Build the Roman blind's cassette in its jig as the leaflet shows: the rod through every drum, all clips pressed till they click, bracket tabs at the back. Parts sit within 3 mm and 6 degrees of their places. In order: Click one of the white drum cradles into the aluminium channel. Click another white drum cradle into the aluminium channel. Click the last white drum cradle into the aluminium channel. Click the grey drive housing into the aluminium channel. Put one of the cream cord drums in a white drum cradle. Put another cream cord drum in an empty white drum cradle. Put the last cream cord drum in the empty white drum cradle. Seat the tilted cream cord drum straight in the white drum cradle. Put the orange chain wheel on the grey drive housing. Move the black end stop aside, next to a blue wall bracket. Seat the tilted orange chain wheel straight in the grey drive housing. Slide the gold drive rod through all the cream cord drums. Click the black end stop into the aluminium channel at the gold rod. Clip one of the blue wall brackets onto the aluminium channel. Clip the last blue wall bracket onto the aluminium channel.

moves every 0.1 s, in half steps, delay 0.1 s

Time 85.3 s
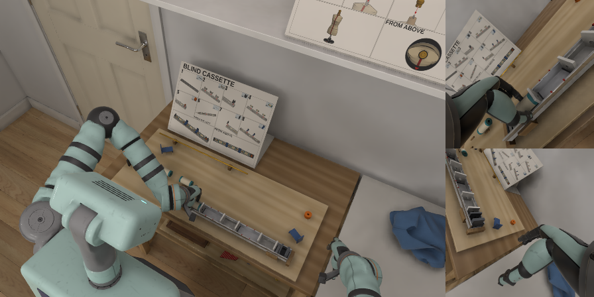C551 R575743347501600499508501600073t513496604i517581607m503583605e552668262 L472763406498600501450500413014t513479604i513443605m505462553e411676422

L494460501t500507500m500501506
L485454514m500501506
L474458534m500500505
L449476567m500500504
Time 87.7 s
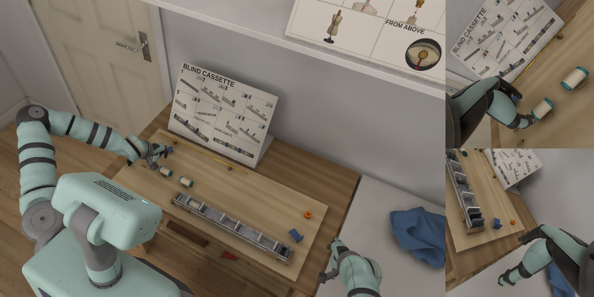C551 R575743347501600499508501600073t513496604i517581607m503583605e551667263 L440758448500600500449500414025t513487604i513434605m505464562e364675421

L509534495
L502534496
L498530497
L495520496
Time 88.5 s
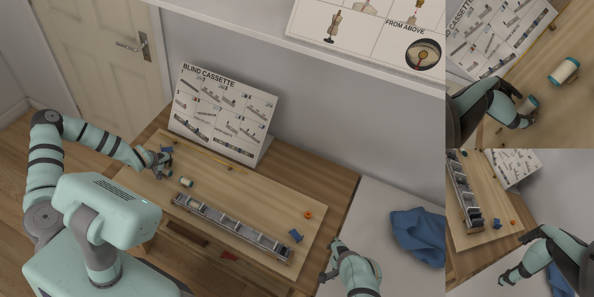C551 R575743347501600499508501600073t513496604i517581607m503583605e551667263 L442769447500600500450500413025t513487604i513434605m505464562e369682425

hold
L497500499t500497500i500502500
L497502499t500492500i500508500
Lt500488500i500511500
Lt500489500i500511500
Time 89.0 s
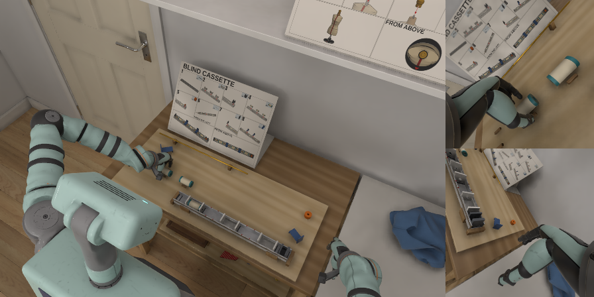C551 R575743347501600499508501600073t513496604i517581607m503583605e551667263 L442770447500600500450500413022t513484604i513437605m505464562e369683425

Lt499500500i500501500
L498496501t500497499i500502499m500500499
L498488501t501491497i501507497m500500497
L499476498t501487496i501511496
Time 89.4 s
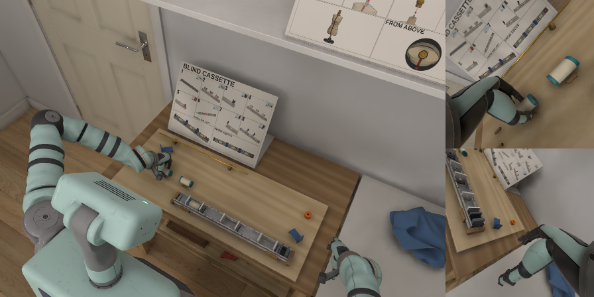C551 R575743347501600499508501600073t513496604i517581607m503583605e551667263 L442770447500600500450500413012t513479604i513444605m505464562e369682424

L501458495t501489497i501510497m500500497
L506448490499500498500t501488497i502512497m500500497e500466493
L521452476i502512497
L538464459499500498500t501488497m500500497
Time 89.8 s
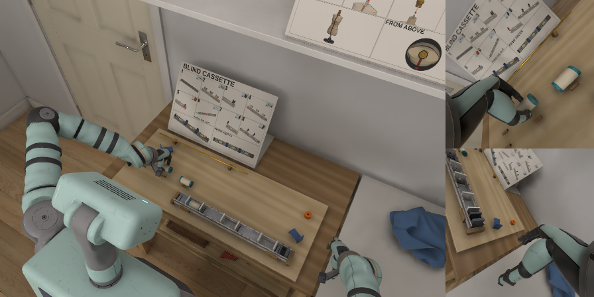C551 R575743347501600499508501600073t513496604i517581607m503583605e551667262 L443761445501600500450500413010t513476604i514445604m505464558e369676423

L560476441498500497500t501487497
L577482426497500495500
L583484420495500496500i501512496m500500498e590492507
L585484419497500495500e598488500
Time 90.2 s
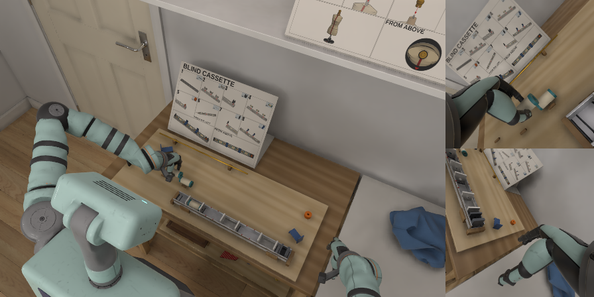C551 R575743347501600499508501600073t513496604i517581607m503583605e551667262 L458756431503600498450500413009t513476604i514445605m505464555e384674425

L584486415497500495500e601494493
L584488410497502495500m500499499e607502485
L582490414496502493500e602504479
L577488419496500493500e596502470
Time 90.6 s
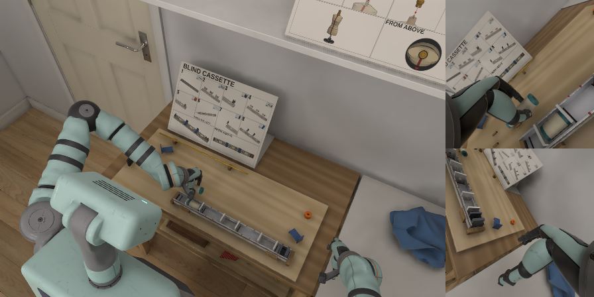C551 R575743347501600499508501600073t513496604i517581607m503583605e551667263 L478754413507600495450499413009t513476604i513446604m505463553e407673422

L578482421497500495500t501486496i502513496m500499499e591498465
L578482421497500495500e590498456
L569488429497500495500
L557494443499502494500
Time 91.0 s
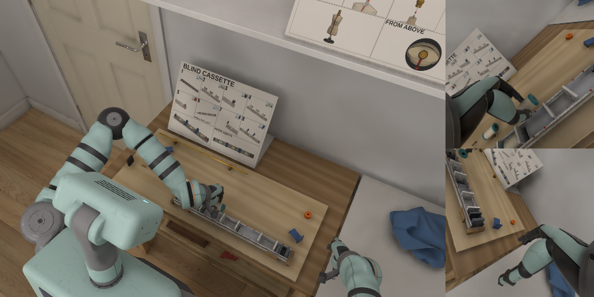C551 R575743347501600499508501600073t513496604i517581607m503583605e551667263 L494752397509599493450499413010t513476604i513446604m505462553e423673415

L533504466
L510510489
L500506500499500498500
hold
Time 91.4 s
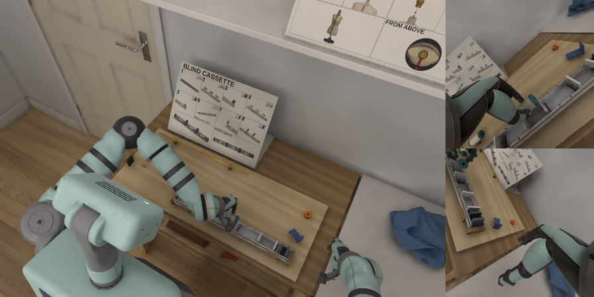C551 R575743347501600499508501600073t513496604i517581607m503583605e551667263 L503753389512599493450499414009t513475604i513446604m505462552e432675410

hold
hold
L495508496501498497500
L492518495
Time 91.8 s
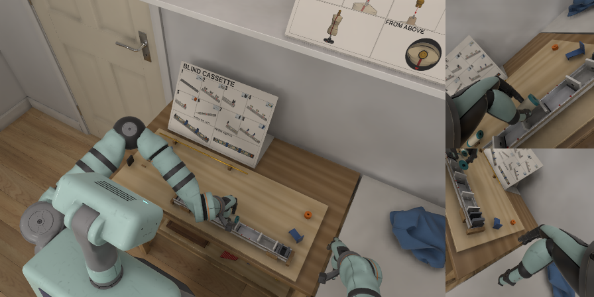C551 R575743347501600499508501600073t513496604i517581607m503583605e551667263 L503753389512599492450500413009t513475604i513446604m505462552e432675410

L495518499
L496514500
L492508502
L489502504
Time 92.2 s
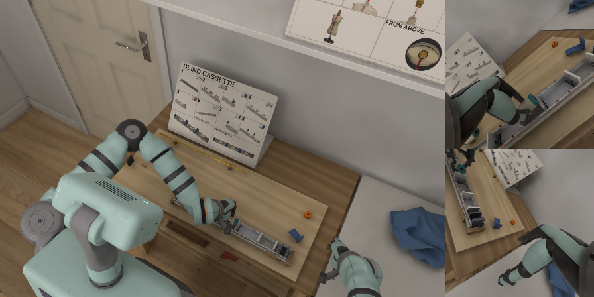C551 R575743347501600499508501600073t513496604i517581607m503583605e551667263 L502758389513599493451500413009t513475604i513446604m505462552e433678411

L494506501504500507500
L501512497508500514500
L503520493509500515500
L503528493508500514500
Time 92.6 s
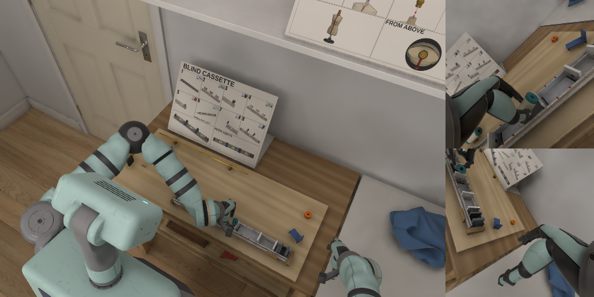C551 R575743347501600499508501600073t513496604i517581607m503583605e551667262 L502759389507600497450500413009t513475604i513446604m505462552e435678409

L501526495505500509500
hold
hold
L497502499500500500500
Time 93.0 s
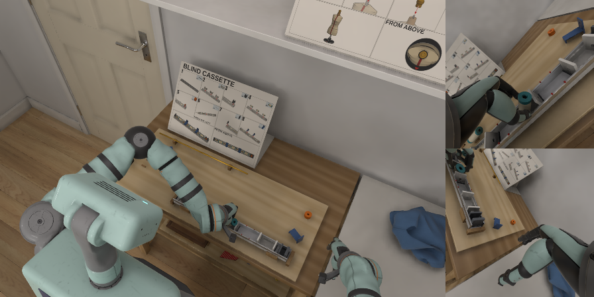C551 R575743347501600499508501600073t513496604i517581607m503583605e551667263 L502763389501600499451500413010t512476604i513444605m505462552e439680406

hold
Lt502489497i502511497
L497504499t501496499i501504499
Lt500501500i500499500
Lt500502500i500499500
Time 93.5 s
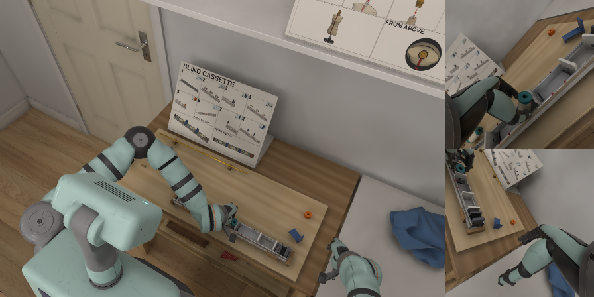C551 R575743347501600499508501600073t513496604i517581607m503583605e551667263 L502763389501600499451500413011t512476604i513443605m505462552e439680406

L498502501t500502500i500498500
L498500501t500502500i500497500
L497494499t501507500i500492501m500501502
L498478501t501510500i500488501m500501505
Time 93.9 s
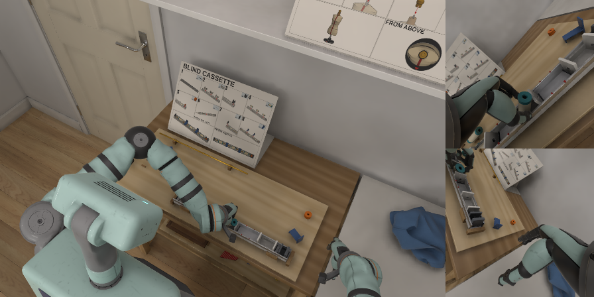C551 R575743347501600499508501600073t513496604i517581607m503583605e551667263 L502763389501600499451500413014t512479604i513443604m505462552e439680406

L496460505i500490501m500502506
L485452514t500504500i500497500m500501506
L471454529i500501500m500500505
L447472560
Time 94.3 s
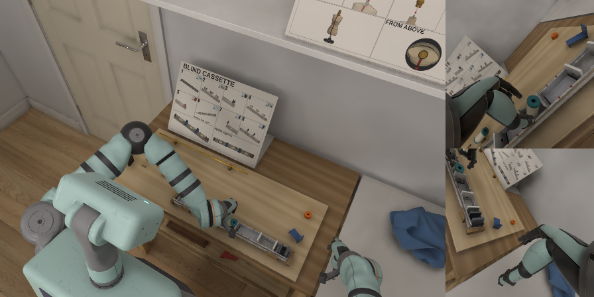C551 R575743347501600499508500600073t513496604i517581607m503583605e551667263 L500755391501600500450500413027t513487604i513433605m505464559e433673409

L427490585m500500502
L415498592
L413498592m500500501
L408498592501500502500
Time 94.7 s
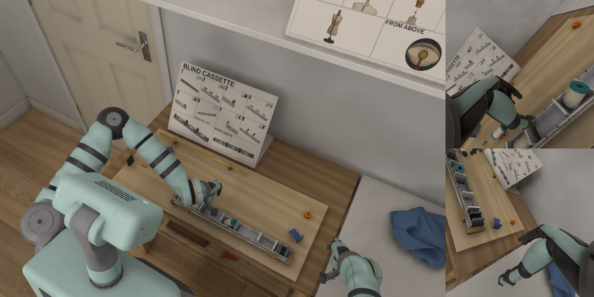C551 R575743347500600499508501600073t513496604i517581607m503583605e551667263 L487753407502600499450500413026t512487604i513434605m505464562e417672418

L406498593e382498528
L411500588e391500516
L420502580
L446510558
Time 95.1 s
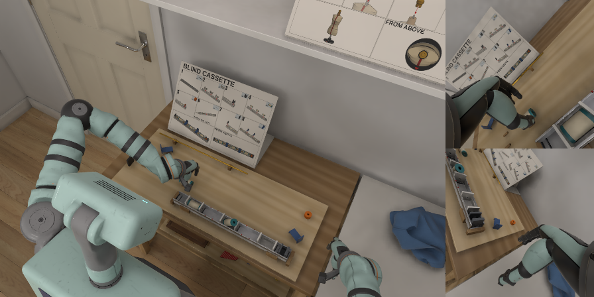C551 R575743347501600500508500600073t513496604i517581607m503583605e551667262 L467753427501600499450500413026t512487604i513434605m505463562e391673425

L473518533
L488518514
L494512501
L498504497
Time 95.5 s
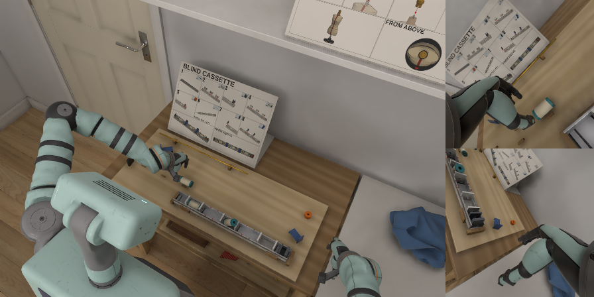C551 R575743347501600499508501600073t513496604i517581607m503583605e551667262 L459757436501600500450500413026t512487604i513434605m505463562e382676425

L499498498500502500500
hold
L497498499500500500500
L499500498
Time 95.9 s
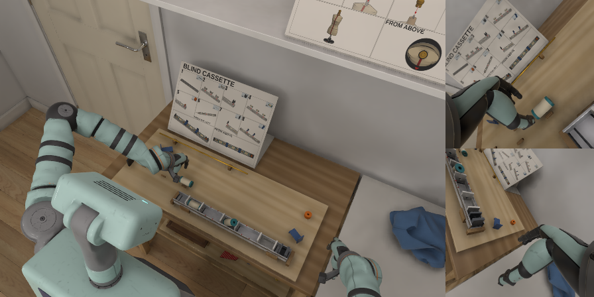C551 R575743347501600499508501600073t513496604i517581607m503583605e551667262 L459757436501600500450500414026t512487604i513434605m505463562e382676425

L507508496
L515518494
L515526494
L510528494498500501500
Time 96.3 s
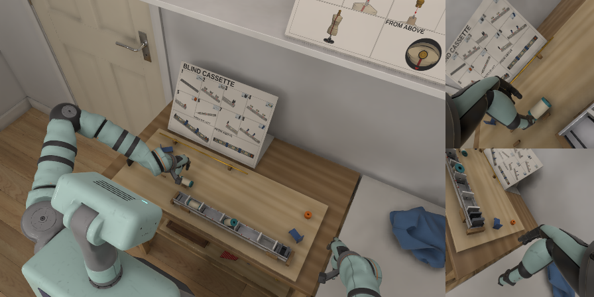C551 R575743347501600499508501600073t513496604i517581607m503583605e551667262 L461760435500600499450500414026t512487604i513434605m505463562e385678426

L503528498
L500528500
L497522499502500499500
L496512498
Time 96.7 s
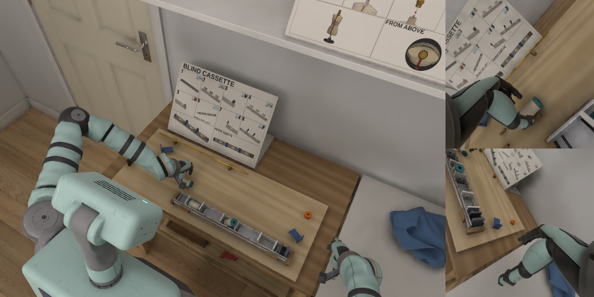C551 R575743347501600499508501600073t513496604i517581607m503583605e551667262 L463768435500600499450499414026t512487604i513434605m505463562e389684427

L496506498
L497500499
hold
hold
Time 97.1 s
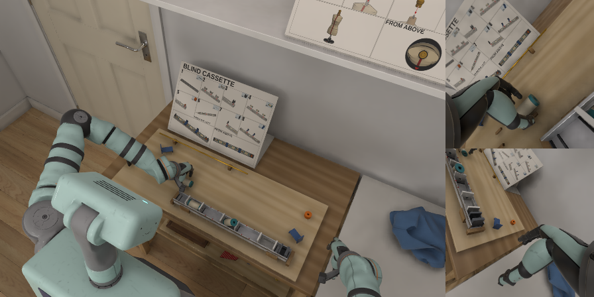C551 R575743347501600499508501600073t513496604i517581607m503583605e551667262 L462769435500600499450499414026t512487604i513434605m505463562e389685427

hold
L497500499t500497500i500503500
L496504498t500492500i500508500e509500499
Lt500488500i500512500
Lt500489500i500511500
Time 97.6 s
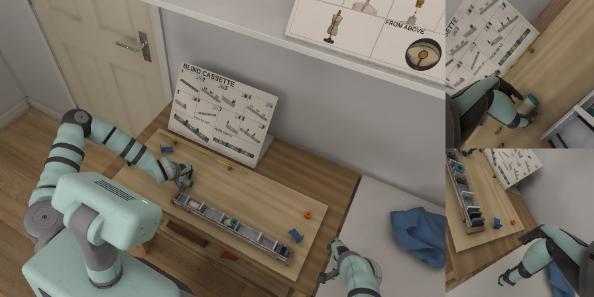C551 R575743347501600499508501600073t513496604i517581607m503583605e551667262 L462770435500600499450500414016t512481604i513441605m505463562e389684427

L497498499t500491500i500505500
L497496499t501500500
L498486501t501495498i501508498m500500499
L498474501t501489497i502513496m500500497
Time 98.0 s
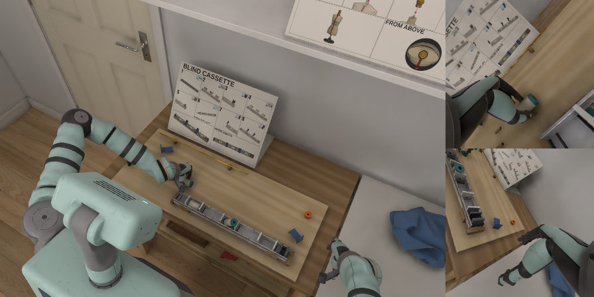C551 R575743347501600499508501600073t513496604i517581607m503583605e551667262 L462769435500600499450500414012t513478605i513445606m505463562e389684427

L499460498t501486496i502514495
L503448493t501484495i502515495m500500497
L520452479i502514496m500500497
L541462464499500498500
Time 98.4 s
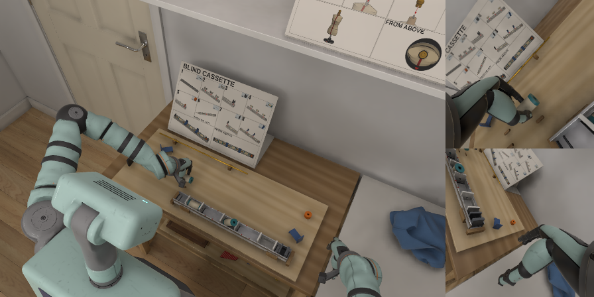C551 R575743347501600499508501600073t513496604i517581607m503583605e551667262 L464760433500600499450500414010t513477604i513446605m505463558e389678426

L561472443498500497500t501485496m500500497
L575480427498500497500e589490484
L581488421497500495500e596490478
L582492419497500495500t501486496m500500498e596502473
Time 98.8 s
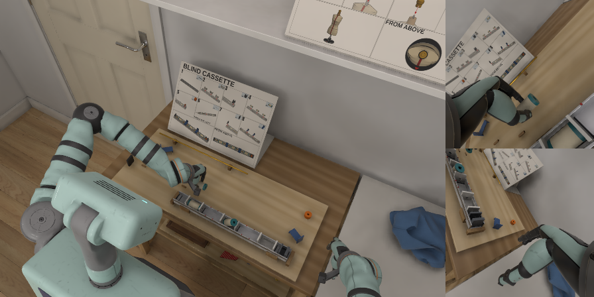C551 R575743347501600499508501600073t513496604i517581607m503583605e551667263 L481756418503600498450499413010t513477604i513446605m505463556e407675423

L583490420497500495500e593504465
L585486424497500495500e589502458
L583484425497500495500m500499498
L581486421497500495500
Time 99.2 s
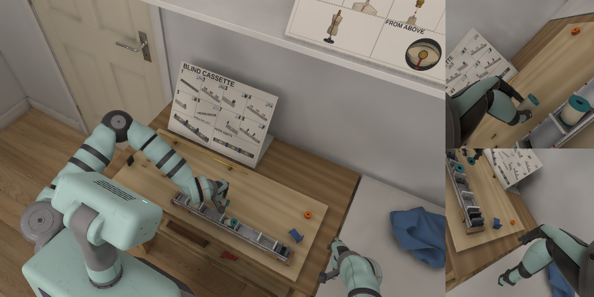C551 R575743347501600499508501600073t513496604i517581607m503583605e551667262 L498754404505600496450499413010t513477604i513446605m506463554e423675416

L584486422497500495500
L588486424499502494500
L588488424498502492500
L582492426498500492500
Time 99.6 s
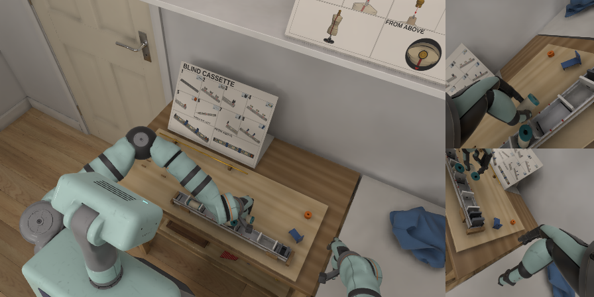C551 R575743347501600499508501600073t513496604i517581607m503583605e551667262 L518752386508599494450499413011t513477604i513446605m505462553e440678404

L568496431499500494500
L553500440
L528506465e522536471
L508510490500500496500e504536500
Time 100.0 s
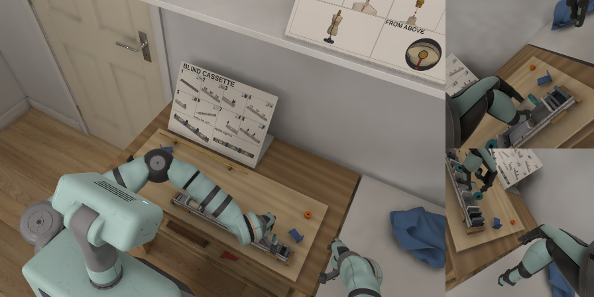C551 R575743347501600499508501600073t513496604i517581607m503583605e551667262 L533752372510599493450499413011t513477604i513446605m505462553e454685388

L498506501498500497500
hold
hold
hold
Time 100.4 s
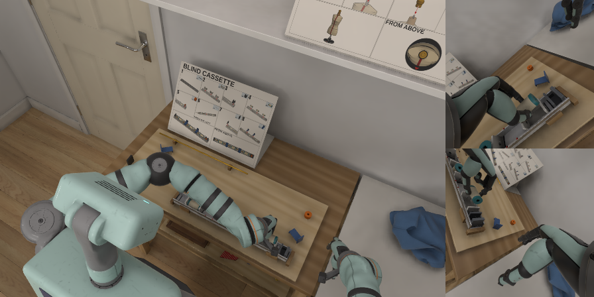C551 R575743347501600499508501600073t513496604i517581607m503583605e551667263 L533754372512599492450499413011t513477604i513446605m505462553e453687389

L497498499
hold
L497498502
hold
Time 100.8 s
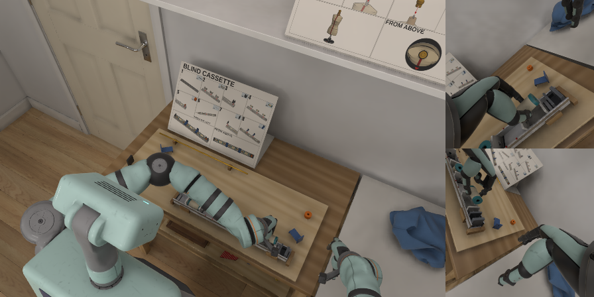C551 R575743347501600499508501600073t513496604i517581607m503583605e551667263 L533754372512599492450499413011t513477604i513446605m505462553e453688389

L496496500
hold
hold
L493502497501502497500
L491508496
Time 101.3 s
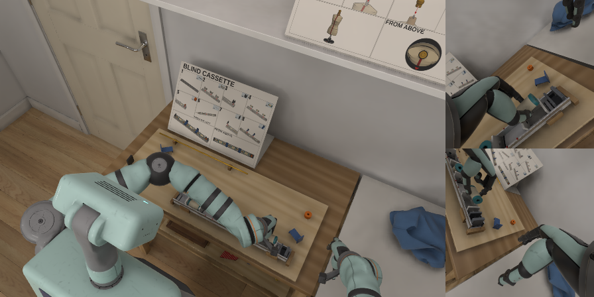C551 R575743347501600499508501600073t513496604i517581607m503583605e551667263 L533754372512599492450499414011t513477604i513446605m505462553e453688390

L493510500501502497500
L496510500
L492504502
L490500503
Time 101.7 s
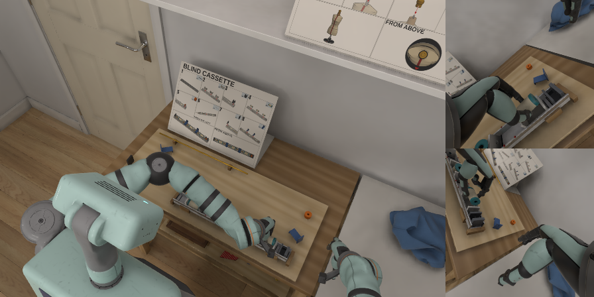C551 R575743347501600499508501600073t513496604i517581607m503583605e551667263 L532757372513599492449500414011t513477604i513446605m505462553e453689391

L494504501504500507500
L499510498508500514500e513522478
L501518497509500515500t499486496i503515495e515540475
L501524497508498514500e512546474
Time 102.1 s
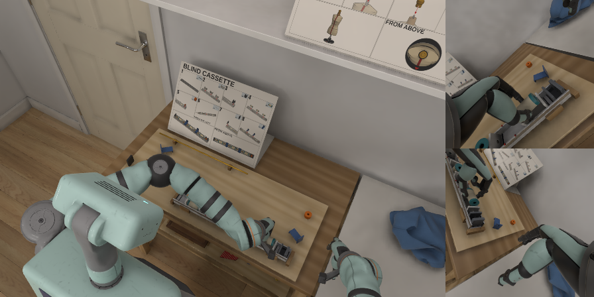C551 R575743347501600499508501600073t513496604i517581607m503583605e551667262 L532759372507600496449500414011t514477604i513446605m505462553e454693388

L499514498505498509500
L497502499
Lt500485496
hold
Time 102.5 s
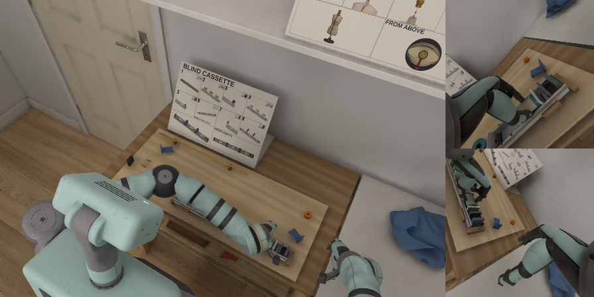C551 R575743347501600499508501600073t513496604i517581607m503583605e551667262 L532762372501600499449500414010t513477604i514447605m505462553e456696385

L496498500t500488497i501511496
L496502500t500496499i500504499
L496504500t500501500i500499500
L496502498t500502500
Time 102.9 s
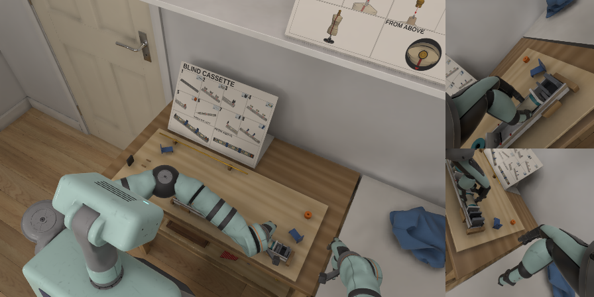C551 R575743347501600499508501600073t513496604i517581607m503583605e551667262 L532763372501600499449500414011t513477604i514446605m505462553e456697385

L496500498t499502500i500498500
L499498498t499502500i500497500
L500492500t499506500i500493500m500500501
L498474501t500510500i500487500m500501505
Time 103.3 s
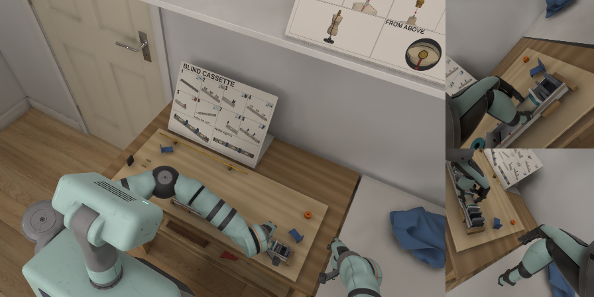C551 R575743347501600499508501600073t513496604i517581607m503583605e551667262 L532762372501600499449500414015t512481604i514444605m505462553e456697385

L495456503t500507500i499487500m500502506
L484452507497502495500i499494500m500501506
L468454517492502486500i499499500m500500505
L438472537483502471500
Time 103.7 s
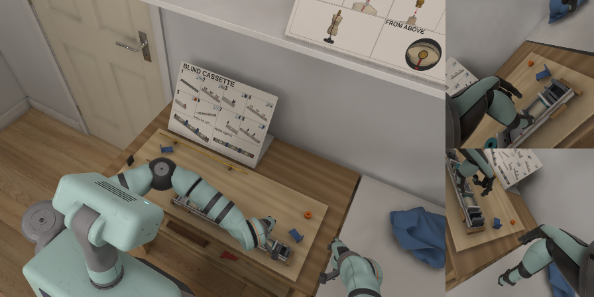C551 R575743347500600500508500600073t513496604i517581607m503583605e551667262 L529753374506600496449500414027t512488604i513433605m505464560e452690392

L410490556473504458500t500499500i500501500
L398498563467506452500t500499500i500501500m500500501
L395502562466506451500m500500501
L397502561467504452500
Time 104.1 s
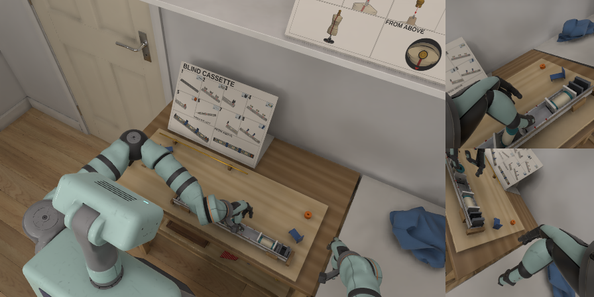C551 R575743348501600499508501600073t513496604i517581607m503583605e551667262 L510752386540588475445501416026t512487604i513434605m505464562e421697420

L404500557468504454500
L422510544474504464500e354558524
L445520528484504477500
L471520510493502488500
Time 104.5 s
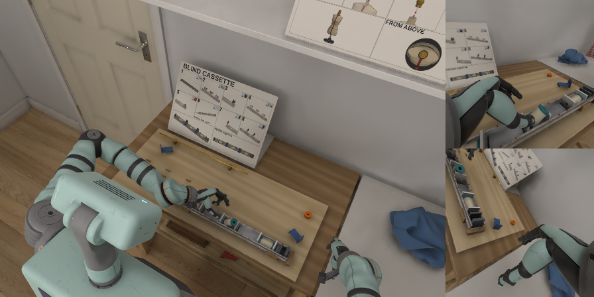C551 R575743347501600500508500600073t513496604i517581607m503583605e551667262 L494754396560568459443500418026t512487604i513434605m505464562e390709427

L489514502
L497508499
hold
hold
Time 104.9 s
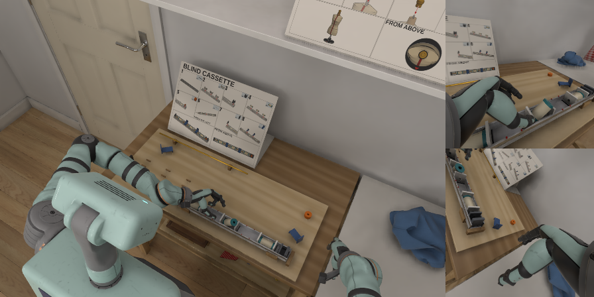C551 R575743347501600499508501600073t513496604i517581607m503583605e551667262 L493756396561567458443501418026t512487604i513434605m505464562e388712426

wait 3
L498496497
hold
hold
L497496499
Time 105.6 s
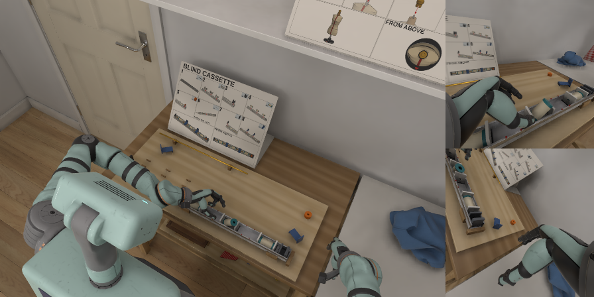C551 R575743347501600499508501600073t513496604i517581607m503583605e551667263 L493756396561567458443501418026t512487604i513434605m505464562e388712426

hold
L499498498
L509500492
L521500485
L531502477497502499500
L533506473e544512492
